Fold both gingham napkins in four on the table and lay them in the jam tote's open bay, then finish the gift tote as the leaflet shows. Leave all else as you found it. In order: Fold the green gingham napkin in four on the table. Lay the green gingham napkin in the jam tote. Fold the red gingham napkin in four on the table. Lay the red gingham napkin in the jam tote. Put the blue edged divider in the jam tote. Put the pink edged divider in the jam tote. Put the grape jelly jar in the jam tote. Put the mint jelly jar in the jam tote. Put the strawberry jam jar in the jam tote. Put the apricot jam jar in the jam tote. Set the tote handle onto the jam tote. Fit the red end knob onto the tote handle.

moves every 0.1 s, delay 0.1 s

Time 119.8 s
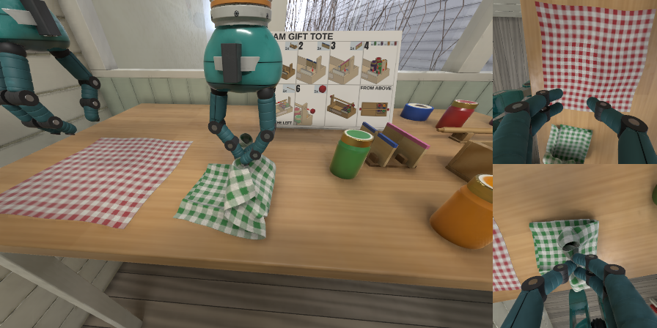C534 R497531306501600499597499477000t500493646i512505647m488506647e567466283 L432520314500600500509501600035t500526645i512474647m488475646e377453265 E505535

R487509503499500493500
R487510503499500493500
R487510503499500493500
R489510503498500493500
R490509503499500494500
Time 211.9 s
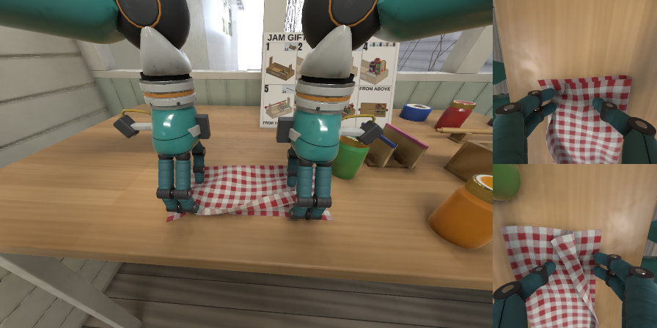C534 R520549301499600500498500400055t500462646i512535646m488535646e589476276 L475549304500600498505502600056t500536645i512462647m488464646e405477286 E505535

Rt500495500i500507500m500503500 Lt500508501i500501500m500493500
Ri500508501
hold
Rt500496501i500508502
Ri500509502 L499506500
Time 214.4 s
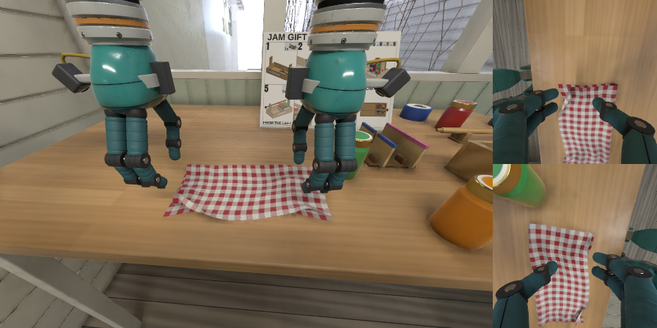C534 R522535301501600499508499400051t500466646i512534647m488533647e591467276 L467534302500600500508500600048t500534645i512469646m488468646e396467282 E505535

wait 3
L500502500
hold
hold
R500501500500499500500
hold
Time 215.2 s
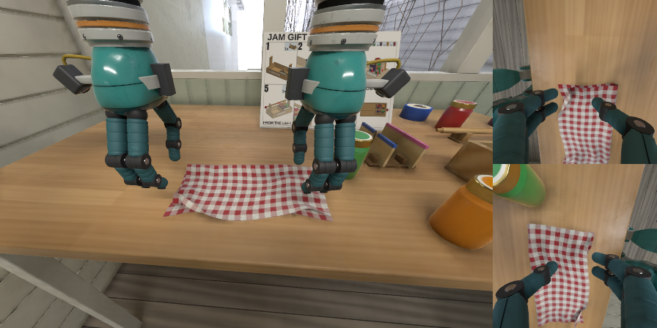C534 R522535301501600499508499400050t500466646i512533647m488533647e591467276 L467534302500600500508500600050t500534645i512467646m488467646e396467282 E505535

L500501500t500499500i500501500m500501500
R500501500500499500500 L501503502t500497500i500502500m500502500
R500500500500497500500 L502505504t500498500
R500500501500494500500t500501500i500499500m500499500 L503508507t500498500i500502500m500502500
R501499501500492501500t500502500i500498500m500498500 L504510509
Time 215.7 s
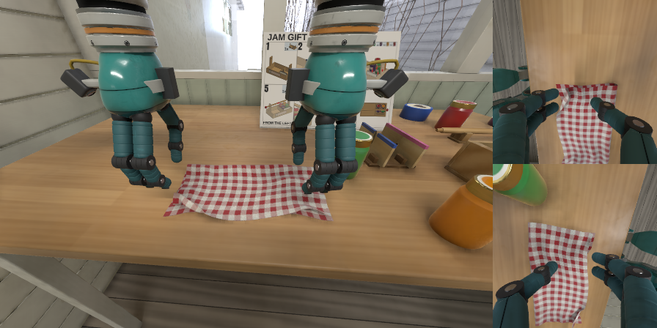C534 R522535301501600500512499401050t500466646i512533647m488533647e591467276 L468536303500600500508500600046t500532645i512469647m488468646e397468283 E505535

R501499502500490501500t500504499i500497499m500497499 L505511509t500498500
R501499502500489500500t500502500i500498500m500498500 L505512509t500495499i500504499m500504499
R501498503500489500500i500499500 L504512509t500495500i500505500m500505500
R502499503500488500500t500501500i500499500m500499500 L503510507t500495500
R502499503500488501500t500503500i500498500m500498500 L503509503i500504501m500504501
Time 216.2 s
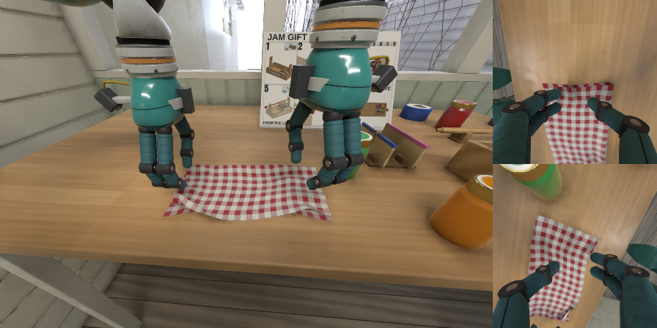C534 R522534302500600500531500405045t500469646i512531647m488530647e592467276 L470542308500600500508500600037t500527645i512473646m488473646e400472285 E505535

R502500502500488501500t500502500 L503509500t500499500i500501500m500501500
R502500502500488500500t500503500i500498500m500498500 L502509499t500496499i500503499m500503499
R502500503500488500500t500501500i500498500 L501509498t500499500i500501500m500501500
R501500503500487500500 L500507497t500497499i500503499m500503499
R501501502501487500500t500501500i500498500m500498500 L500504496t500494499i500505499m500505499
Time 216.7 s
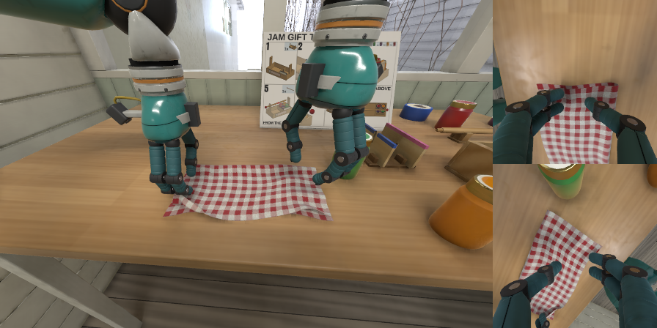C534 R523534304499600500553500415039t500472645i512528647m488528646e592467276 L471547308500600500508500600030t500523645i512476646m488476646e402475285 E505535

R501501502501487500500t500503500 L500502495t500501500i500500501m500500501
R502501502500487500500t500501500i500498500m500498500 L499502493t500503501i500499501m500499501
R502501503500487500500t500503500i500498500m500498500 L498501492
R502501503500487500500t500501500 L498501492
R502501503500488500500 L499501491
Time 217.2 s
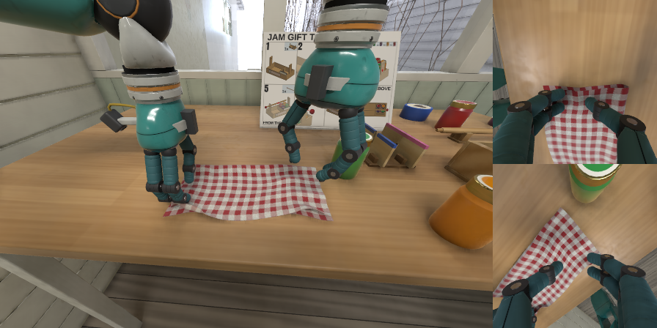C534 R524535305499600500572501431034t500474645i512526647m488526646e593467276 L471548305500600500508500600029t500524645i512477647m488477647e401476284 E505535

R502501502500488500500i500499500m500499500 L499501491
R502501502500487500500m500499500 L499501492
R502501503500487500500t500501500i500498500m500498500 L499502493
R502502503500487500500t500503500 L499502494
R502502502500487500500t500501500 L499502494
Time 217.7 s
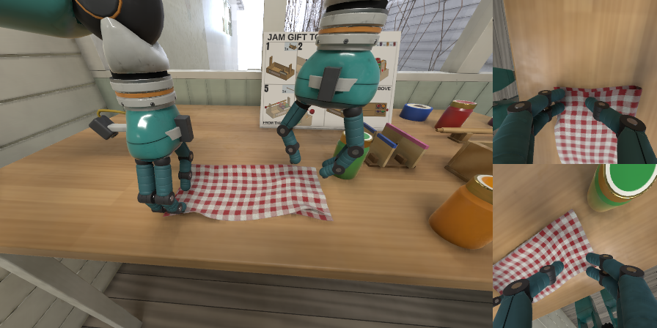C534 R525535307499600500587501450032t500475645i512524646m488524646e593467275 L470548300500600500508500600030t500524645i512477647m488477647e399476283 E505535

R502502502500487500500t500502500i500498500m500499500 L499500493
R502502503500488500500 L499499493
R503503503500488500500t500502500m500499500 L498497494
R502503502500487500500i500499500 L497495495e496493499
R502503502500489500500t500502500i500499500m500499500 L497493496
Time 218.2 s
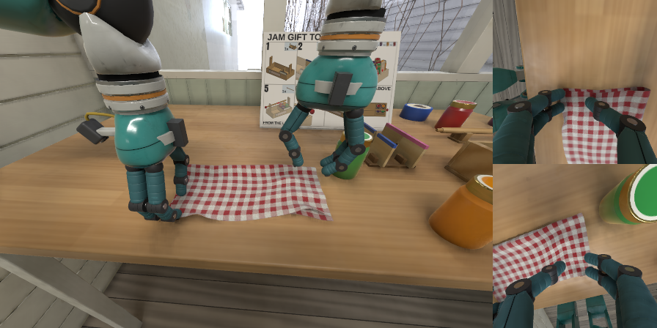C534 R526536308499600500596501472027t500478645i512522646m488523646e593467275 L469548297500600500508500600030t500524645i512477647m488477647e398476283 E505535

R501503502500492500500t500501500 L496492499
R501503501500494500500t500502500i500499500m500499500 L494491501
R501503501501495500500t500499500m500499500 L494489502
R501503501501495500500 L493488502
R501503500500495500500 L491487503
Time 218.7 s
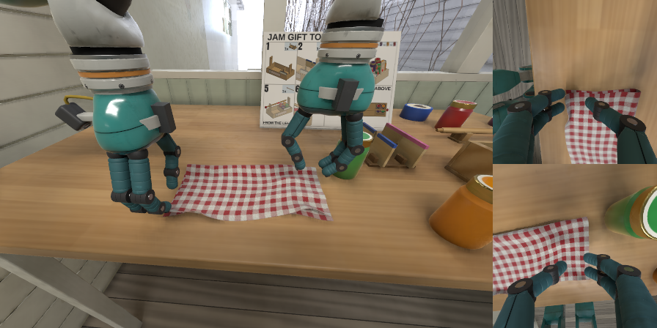C534 R527538309499600500599501486025t500479645i512521646m488521646e593468275 L467542297500600500508500600030t500524645i512477647m488477647e395472282 E505535

R500503500500495500500 L491487504
R500502501500495500500 L492488505
R500502501500496500500 L494490504
R500501500500498500500 L495492504
R500501499500499500500 L497496502
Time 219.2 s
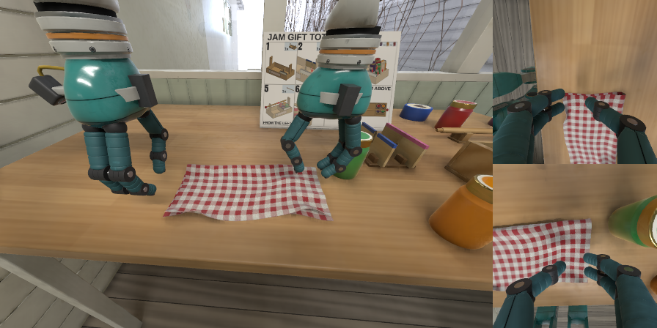C534 R527539309499600500600501495025t500478645i512520646m488521646e593469275 L463536299500600500508500600030t500524645i512477647m488477647e392468280 E505535

L499499501
L500500500
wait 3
R500499501
L500499500
R500499500
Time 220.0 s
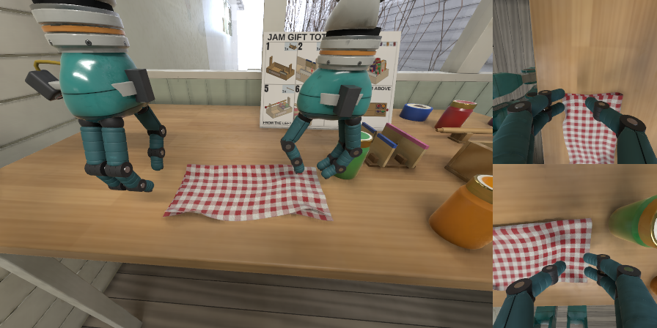C534 R527539309499600500600501495025t500478645i512520646m488521646e593469275 L462535299500600500508500600030t500524645i512477647m488477647e391467279 E505535

hold
hold
R500502500 L496498502t500501500i500499500m500499500
R500504501 L491496504t500502500i500497500m500498500
R500506500 L484493508t500502500m500498500
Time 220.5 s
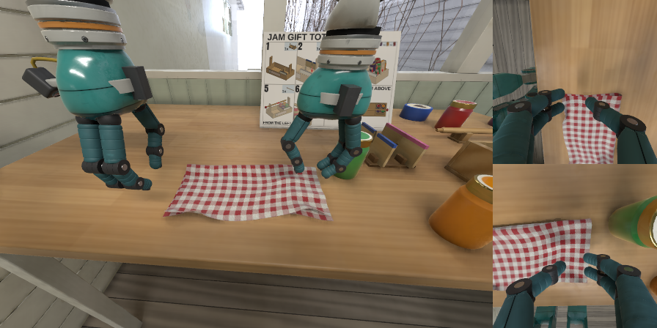C534 R527540309499600500600501495025t500478645i512520646m488521646e593469275 L461535300500600500508500600031t500525645i512477647m488477647e391466279 E505535

R500507500500500499500 L479491511t500503500i500497500m500497500
R501508500 L476489511
R501509500 L475489511t500503500i500497500m500496500
R501508500 L475489511
R500506500 L476489511t500504500i500496500m500496500
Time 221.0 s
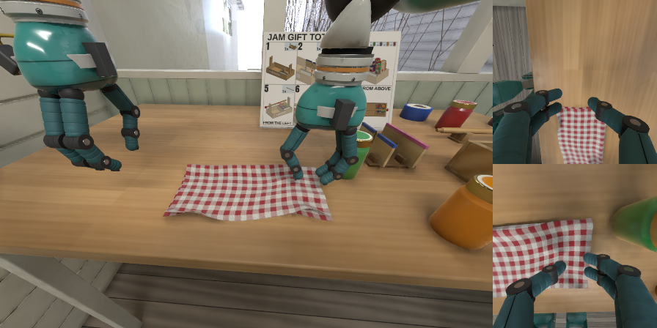C534 R528544309500600500600500495025t500478645i512520646m488521646e593471275 L449529305500600500508500600039t500528645i512473647m488473647e384462273 E505535

R500505500 L477488511
R500505500 L477489511t500504500i500496500m500497500
R500505500e498499501 L477488511
R500505500 L477488509t500502500m500498500
R500503501 L482490507
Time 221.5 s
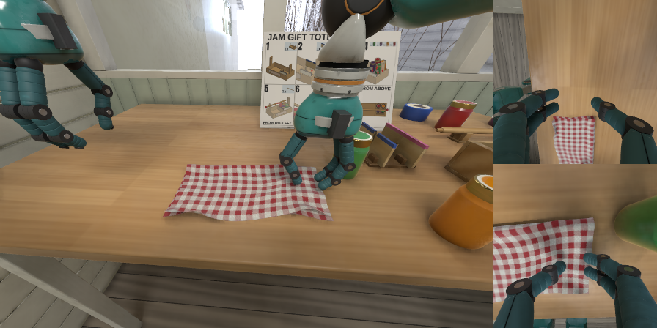C534 R528547309500600500600500495025t500478645i512520646m488521646e592472275 L436523311500600500509500600048t500533645i512468647m488469647e378458267 E505535

R500503501 L489494505i500499500
L495498503m500499500
R500500500 L498499501500500500500
L500500500
hold
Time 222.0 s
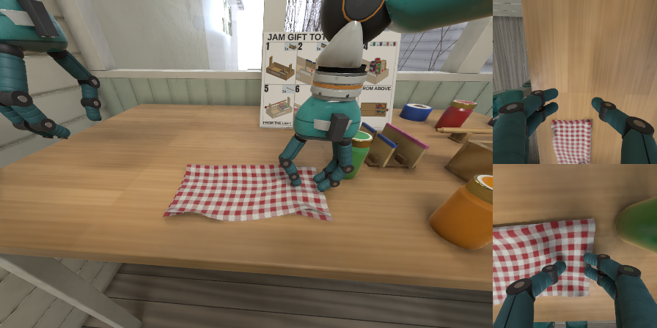C534 R528548309500600500600500495025t500478645i512520646m488521646e592472275 L432520313500600500509500600049t500534645i512467647m488467647e376456264 E505535

hold
R500501500
R500503500
R500504500
R500503500
R500502500
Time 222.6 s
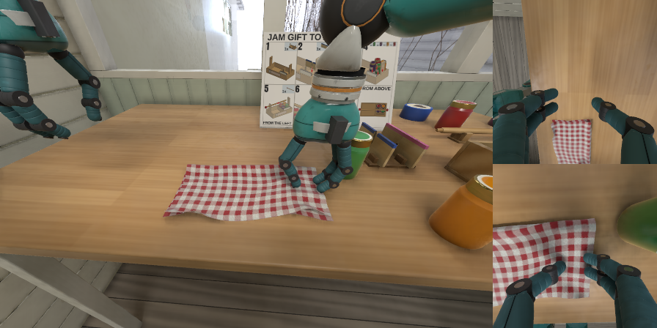C534 R528549309500600500600500495025t500478645i512520646m488521646e592473275 L432521313500600500509500600049t500534645i512467647m488467647e376457264 E505535

R500503500
R500503500
R500504499
hold
R500503500499500500500m500499501
Ri500500501
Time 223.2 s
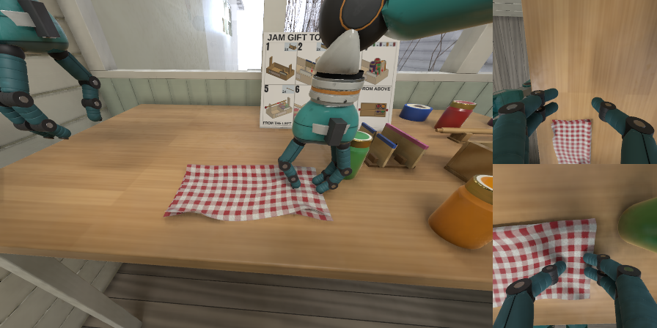C534 R528549309500600500600500495025t500478645i512520646m488521646e592473275 L432521313500600500509500600049t500534645i512467647m488467647e376457264 E505535

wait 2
Ri500501501
Rt500504500i500496500m500495500
Ri500495500
R500503499t500505500i500495500m500495500
R500502499t500504500i500496500m500495500
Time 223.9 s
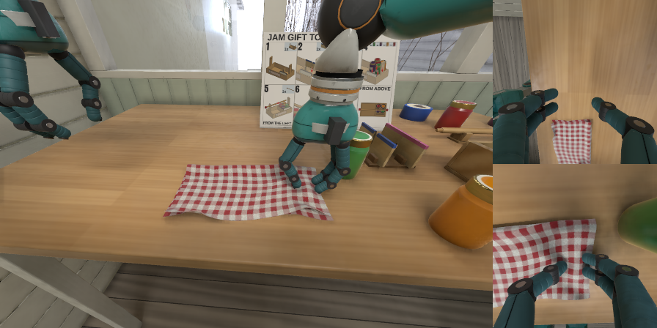C534 R528549309501600500600499495019t500481645i512517646m488517646e592473276 L432521313500600500509500600049t500534645i512467647m488467647e376457264 E505535

Rt500504500i500496500m500496500
Rt500504500i500496500m500496500
Rt500504500i500496500m500496500
Rt500504500i500496500m500496500
R501503500t500504500i500496500m500496500
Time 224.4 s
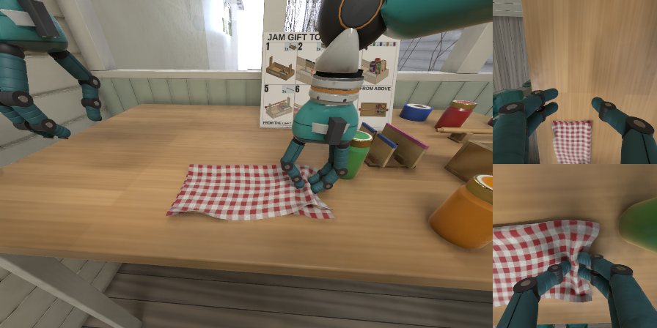C534 R527549309500600500600500495008t500486645i512511646m488511646e592473275 L432521313500600500509500600049t500534645i512467647m488467647e376457264 E505535

Rt500505500i500496500m500495500
Rt500501500i500496500
Ri500496501m500499500
Rt500500499i500496500
Ri500495500
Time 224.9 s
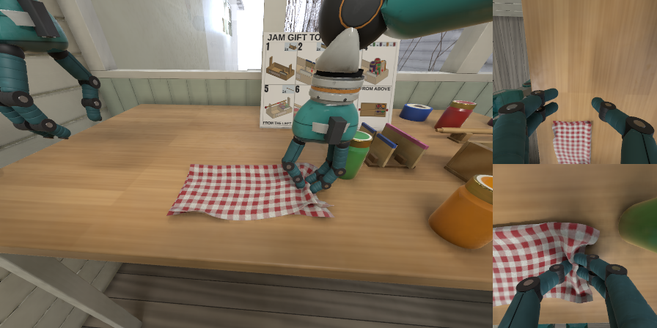C534 R527549309500600500600500495003t500487646i512506647m488509647e592473275 L432521313500600500509500600049t500534645i512467647m488467647e376457264 E505535

Rt500503499i500499499m500498499
Rt500507498i500497498m500495498
Rt500510497i500496498m500493498
Ri500496498
hold
R501503499
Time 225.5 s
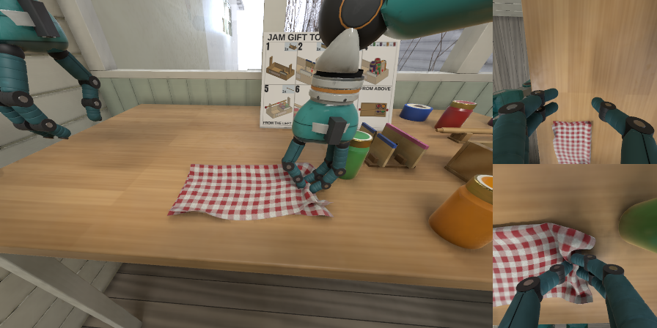C534 R527549309500600500600500495000t500489646i512503646m488509647e592473275 L432521313500600500509500600049t500534645i512467647m488467647e376457264 E505535

R500500500
R499498500
R497495500t500507497i500495498m500495498
R494488499
R491483500
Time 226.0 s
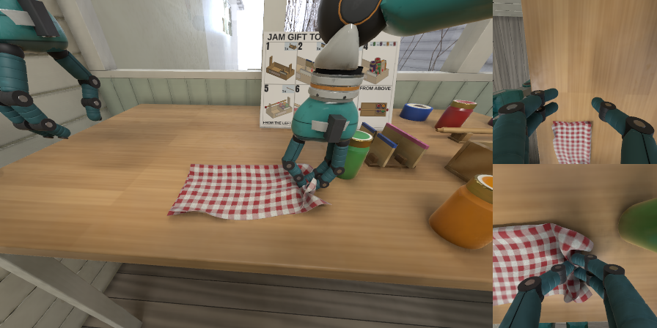C534 R527548309500600500600500495000t500490645i512503646m488505646e591473276 L432520313500600500509500600049t500534645i512467647m488467647e376456264 E505535

R489483500
R488484500
R487485500
R485485500
R483487500
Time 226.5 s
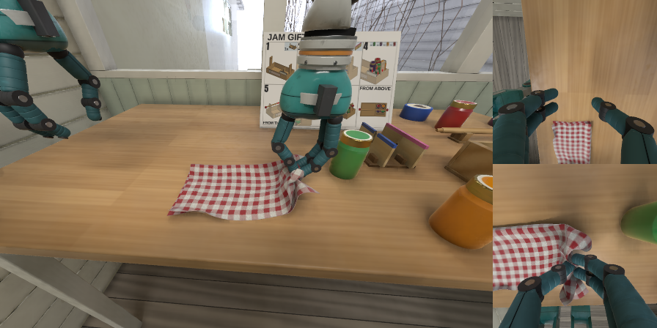C534 R521539309500600500600500495000t500491645i512504646m488505646e588468278 L432520313500600500509500600049t500534645i512467647m488467647e376456264 E505535

R482489501
R486493501
R490495501
R495498500
hold
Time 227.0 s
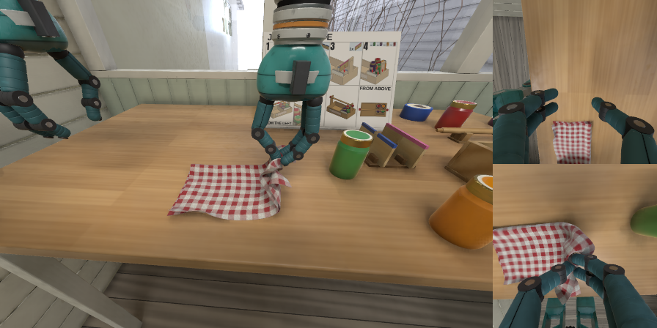C534 R513533309500600500600500495000t500491645i512504646m488505646e581466280 L432521313500600500509500600049t500534645i512467647m488467647e376456264 E505535

hold
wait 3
R497497500
R493493500
R489490500
R487489499
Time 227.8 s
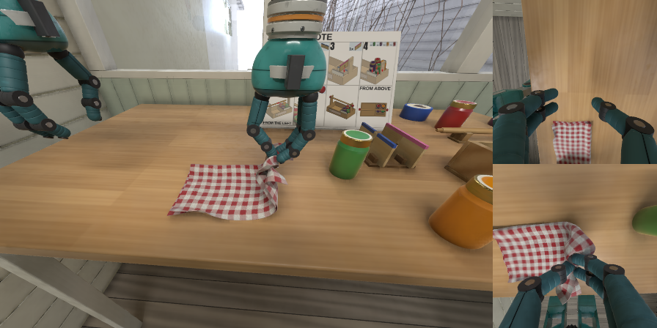C534 R511532309500600500600500495000t500491645i512504646m488505646e580465281 L432521313500600500509500600049t500534645i512467647m488467647e376457264 E505535

R484490499501499500500
R480493499
R479497500500499499500
R479500500500499497500
R479505500500499496500
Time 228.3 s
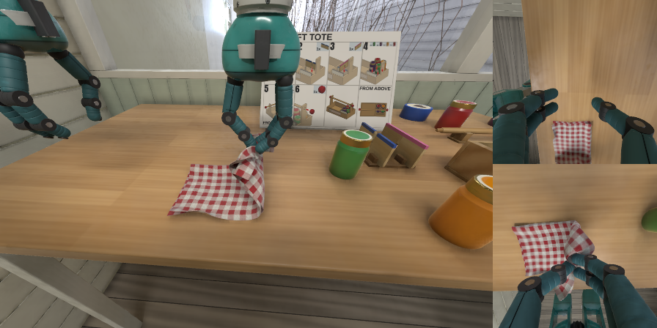C534 R502528309501600500600499496000t500491645i512504646m488505646e571463283 L432521313500600500509500600049t500534645i512467647m488467647e376457264 E505535

R479509501500499495500
R479511501500499495500
R480512501500499494500
R480513500499500494500
R480513499499500494500
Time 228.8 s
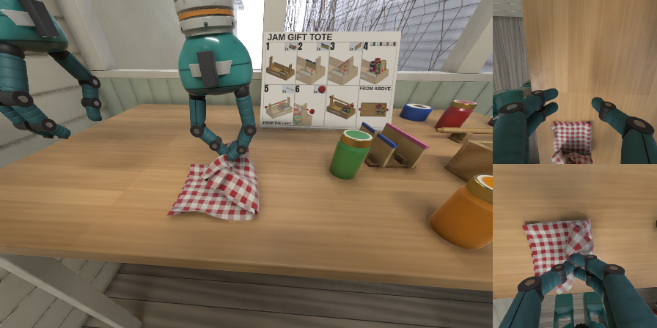C534 R491532309511599500599489498000t500491645i512504646m488505646e555465284 L432521313500600500509500600049t500534645i512467647m488467647e376457264 E505535

R482513500500500495500
R486512501500500496500
R490510501500500496500
R493507500
R496504500501500499500
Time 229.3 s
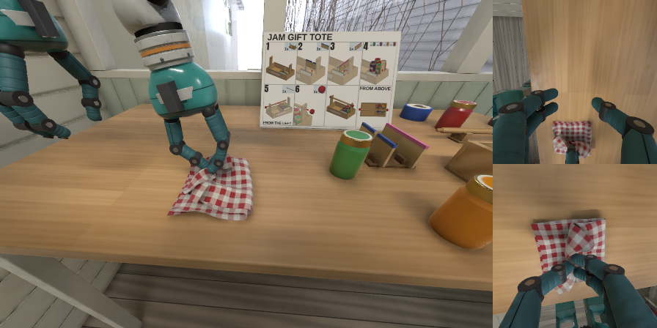C534 R482539309520598498598480498000t500491645i512504646m488505646e539468282 L432521313500600500509500600049t500534645i512467647m488467647e376457264 E505535

hold
hold
hold
hold
R498501500499500499500
R496502500
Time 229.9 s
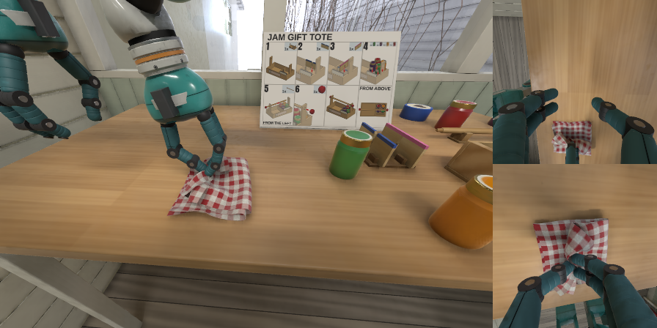C534 R481540310521598499598479498000t500491645i512504646m488505646e537469282 L432521313500600500509500600049t500534645i512467647m488467647e376457264 E505535

R493504500500500497500
R491505500500500496500
R489506500499499496500
R489506501499499497500
R489506501500500497500
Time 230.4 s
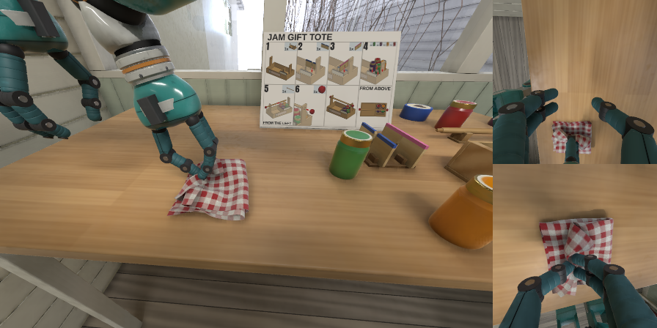C534 R478542310526597497597474499000t500491645i512504646m488505646e528471279 L432521313500600500509500600049t500534645i512467647m488467647e376457264 E505535

R491506500500500497500
R493505499500500497500
R495504500
hold
hold
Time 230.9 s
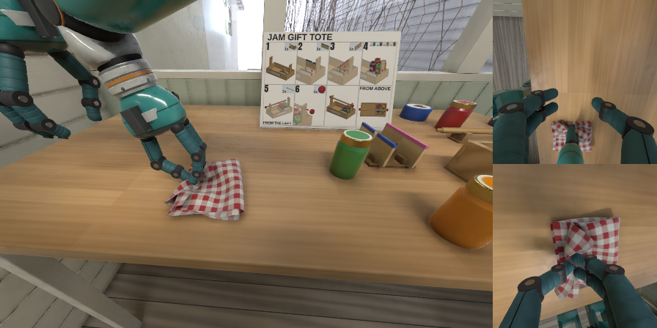C534 R473545310531595497595469499000t500491645i512504646m488505646e518473274 L432521313500600500509500600049t500534645i512467647m488467647e376457264 E505535

hold
hold
Rt500504498i500497499m500499499
Rt500495500i500508501m500509501
Rt500484500i500520500m500519501
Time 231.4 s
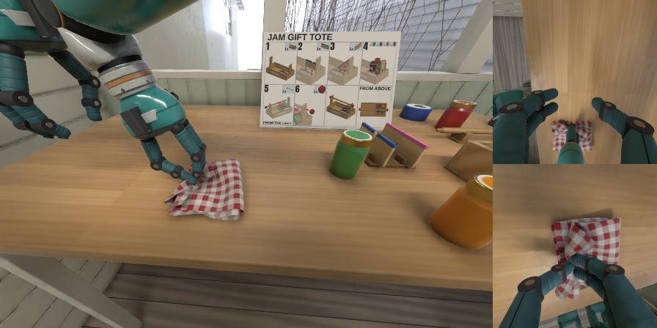C534 R473545310531595497595469499000t500491645i512504646m488505645e518474274 L432521313500600500509500600049t500534645i512467647m488467647e376457264 E505535

Rt500480501i500523500m500522501
Ri500517500
Rt500493500
hold
hold
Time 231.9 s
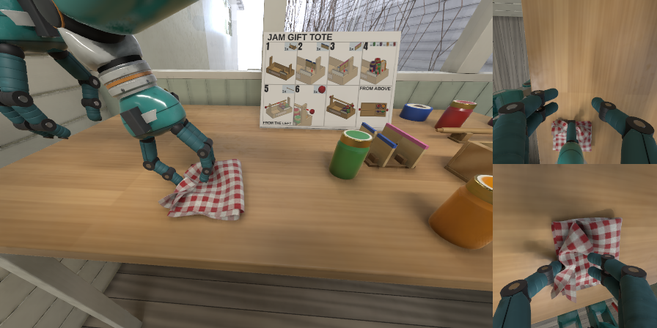C534 R473545310531595497595469499039t500471646i512527646m488527647e518474274 L432521313500600500509500600049t500534645i512467647m488467647e376457264 E505535

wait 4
R499497499500500501500
R498493499500500502500
R498488500501500504500
R499485501501500506500t500501500m500499500
R502484500500500506500
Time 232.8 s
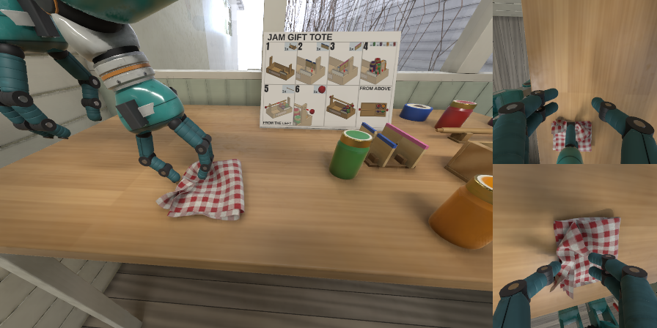C534 R472542309528596498596472499040t500471645i512528646m488528647e521471276 L432521313500600500509500600049t500534645i512467647m488467647e376457264 E505535

R504485500500500506500
R508486499501500507500t500504499i500497499m500497499
R511487499500500507500t500502500i500498500m500498500
R515488500500500507500t500503500i500498500m500498500
R517490500500500507500t500500501m500500501
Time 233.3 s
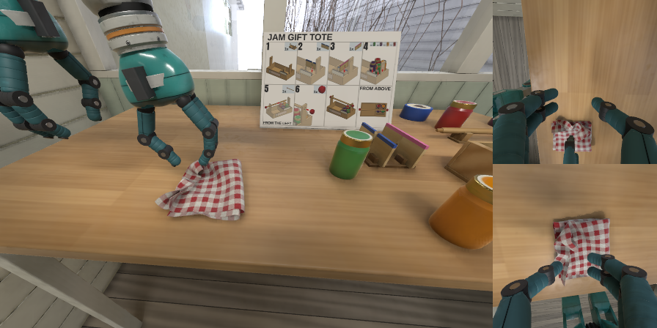C534 R475534309516599499599484499035t500474645i512526646m488526646e535466281 L432521313500600500509500600049t500534645i512467647m488467647e376457264 E505535

R515493499500500505500
R510495499500500503500t500499500
R505497500
hold
hold
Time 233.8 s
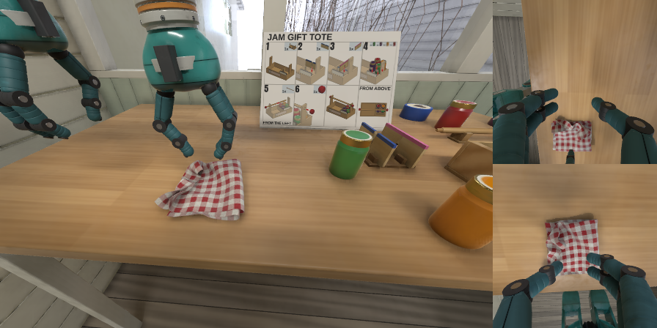C534 R481530309507600500600493499035t500474646i512525646m488526647e547464284 L432521313500600500509500600049t500534645i512467647m488467647e376457264 E505535

hold
R505500500500500501500 L505501499t500499500i500501500m500501500
R511499500500500502500m500499499 L512502499t500500501
R518498500500500503500t500501500 L519503498t500496500i500503500m500503500
R521498499500500504500t500501500i500501500m500499500 L524504498t500497500i500503500m500503500
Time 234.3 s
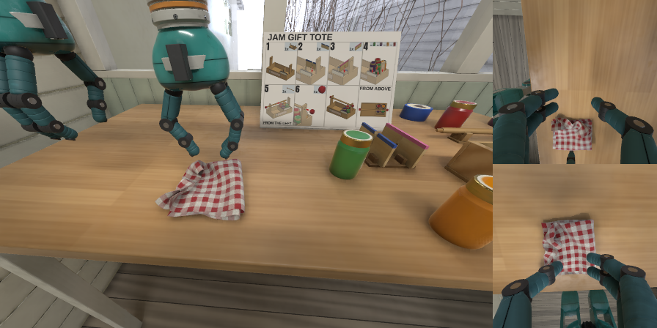C534 R485530309506600500600494499034t500473645i512525646m488525647e550464284 L435521313500600500509500600048t500533646i512468647m488468647e377457266 E505535

R524499498500500504500t500503499i500498500m500497500 L527506497t500497499
R526498498500500504500t500501500m500499500 L529508495t500494499i500505499m500505499
R526498498500500505500t500503500m500498500 L530509495t500499500i500501500m500501500
R525499499500500505500t500501500m500499500 L531509496t500497500i500503500m500503500
R524500499500500504500t500502500i500498500m500497500 L531510496500500499500i500503500m500503500
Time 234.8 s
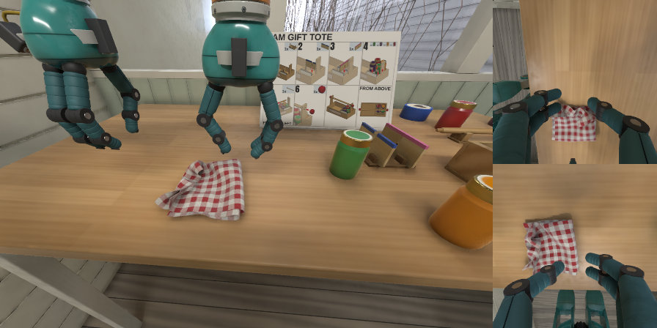C534 R498529308497600501600503499030t500476645i512523646m488523646e568465283 L451525311500600500509500600039t500528645i512472646m488472646e385461274 E505535

R522499499500500503500t500500501i500499500m500499500 L531510496t500496500i500505500m500505500
R521500499500500502500t500503500i500499500m500498500 L532509495t500496500i500505500m500505500
R520500499t500501500i500501500m500500501 L534508495t500496500i500505500m500505500
R519500499t500499500i500500501m500501500 L534509495t500496500i500505500m500505500
R518501499t500499500i500499501m500501500 L531511496t500499500i500501500m500501500
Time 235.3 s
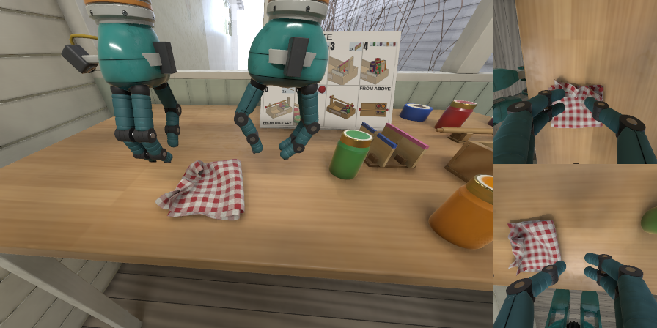C534 R510529308493600501600507499027t500478645i512523646m488521647e582465280 L469530308500600500509500600027t500523645i512479646m488479646e397466283 E505535

R514501499i500499500 L527513497t500496499i500503499m500503499e523506511
R510500499 L524515497t500501500i500501500m500501500
R507500500m500499500 L518517498t500498500i500503500m500502500
R505500500 L513519498t500495499i500504499m500504499
R503500500 L508517498t500498500i500502500m500502500
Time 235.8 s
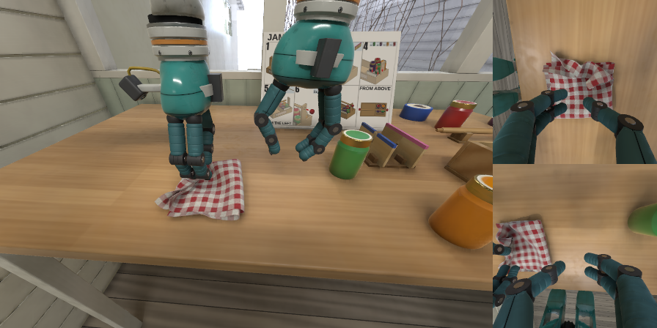C534 R516529307493600501600507499027t500477645i512522646m488522647e588465278 L481538307500600499508501600021t500520645i512482646m488481646e409471288 E505535

R502500500 L505514498
L502509499t500497500i500503500m500503500
L501503500t500501500i500500501m500500501
Lt500497499i500502499m500502499
Lt500501501i500498500m500499500
Lt500502501m500498500
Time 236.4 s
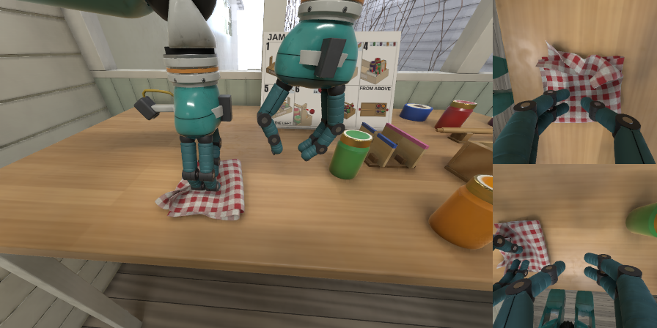C534 R517529307493600501600507499027t500477645i512522646m488521647e589465277 L484543306501600500509500600014t500516644i512485646m488485646e411475289 E505535

L497501501i500497501
L495502501t500504501i500496501m500496501
L492503501t500503500
L490503502501500501500t500504500i500496500m500495500
L487502503t500507500i500493500m500492500
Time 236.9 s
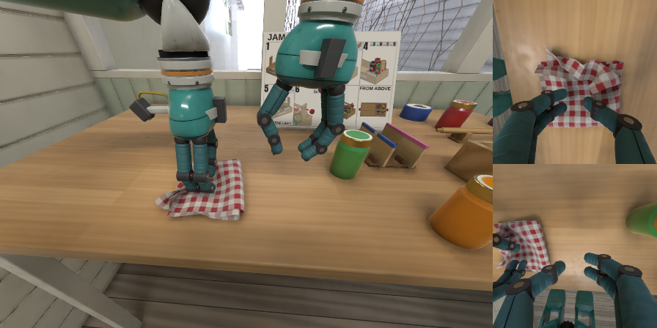C534 R517529307493600501600507499027t500477645i512522646m488521647e589465277 L481544307500600500508500600023t500521645i512480647m488481647e410475288 E505535

L486501503t500504500i500496500m500496500
L486500503t500510500i500490500m500490500
L486500503t500504500i500496500m500497500
L486501503t500510500i500490500m500490500
L486503504t500503500i500496500m500497500
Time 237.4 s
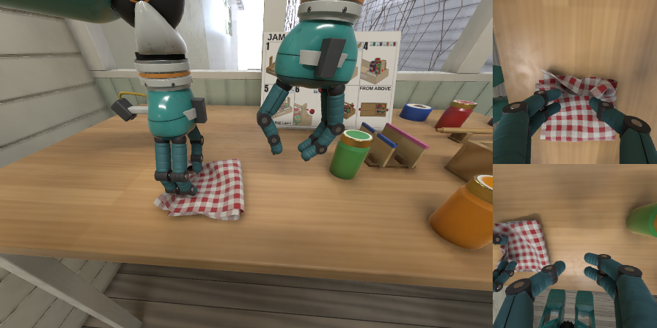C534 R517529307493600501600507499027t500477645i512522646m488521647e589465277 L473545308500600501509499600042t500530646i512471647m488471647e404474286 E505535

L486503504t500510500i500489500m500489500
L485503503t500503500i500496500m500496500
L485502502t500510500i500490500m500489500
L485501503t500504500i500497500m500496500
L485501502t500511500i500490500m500490500
